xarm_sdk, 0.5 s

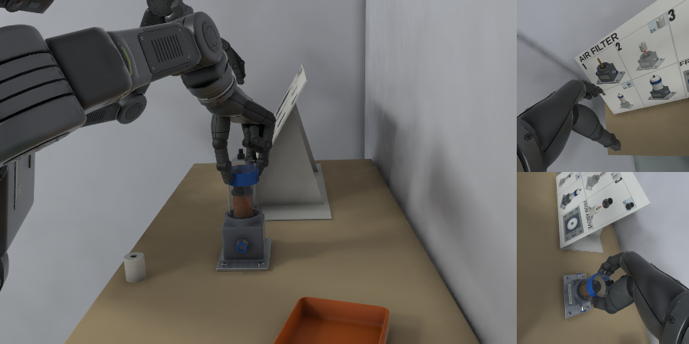R 458 -175 145, 0 -1 -100, 80 60 0, 44, tips 14 16 124, 24 76 125, 6 76 126, -10 43 56, -22 42 51. L 504 319 238, 0 0 -100, -100 0 0, 96, tips 15 12 123, 21 -106 124, 4 -106 125, -13 -107 122, -28 -104 102. Base. Camera 309 -964 357, 21 94 -26, 97 -23 -4
right.set_servo_cartesian([458.4, -174.5, 144.8, -179.9, 0.5, 126.8])
right.set_gripper_position(392)
right.move_thumb(13.9, 16.5, 124.3)
right.move_index(24.5, 75.6, 125.4)
right.move_middle(6.2, 75.9, 125.8)
right.move_ring(-10.1, 42.8, 55.8)
right.move_little(-21.9, 41.7, 51.0)
left.set_servo_cartesian([503.7, 319.2, 238.3, 179.9, -0.1, -90.0])
left.set_gripper_position(850)
left.move_thumb(15.0, 12.0, 123.1)
left.move_index(21.1, -105.7, 124.2)
left.move_middle(4.0, -106.2, 125.3)
left.move_ring(-12.6, -106.9, 121.5)
left.move_little(-28.2, -104.4, 102.2)
base.move(0.0, 0.0, 0.0)

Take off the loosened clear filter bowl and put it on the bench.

right.set_servo_cartesian([457.6, -174.2, 148.4, -180.0, 0.1, 127.0])
right.set_gripper_position(261)
right.move_thumb(15.4, 39.0, 119.8)
right.move_index(22.6, 63.1, 123.3)
right.move_middle(6.1, 62.7, 122.6)
right.move_ring(-10.6, 42.5, 56.1)
right.move_little(-21.3, 41.4, 51.3)
left.set_servo_cartesian([503.5, 319.7, 238.1, 179.9, -0.1, -90.0])
base.move(-0.1, -0.2, 0.0)
